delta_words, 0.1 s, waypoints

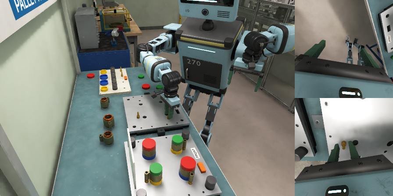R 110 645 826, 0 100 0, -44 0 90, 30. L 446 462 811, 0 100 0, -83 0 55, 110. Base. Camera 1589, 0 55 84, 100 0 0

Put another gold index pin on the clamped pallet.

R left 6 up 34 away 11 tipright 1 L right 0 B500500499
